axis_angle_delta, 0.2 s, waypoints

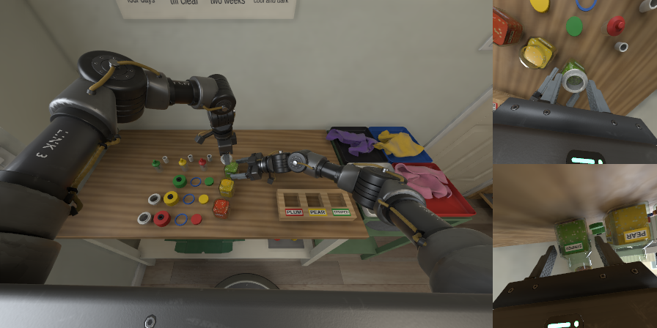R 594 53 50, 17 88 -44, -98 19 0, 73. L 597 91 127, 0 0 -100, 97 23 0, 47. Base. Camera 126 1 680, 62 1 -79, 2 -100 0

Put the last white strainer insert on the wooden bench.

right position: -0.6 -2.7 1.6; rotation: 0.41 -0.89 0.19 0.2
left position: -0.8 4.9 0.0; rotation: -0.43 0.88 0.19 0.1; gripper: 4.2
base: 0.0 0.0 0.0
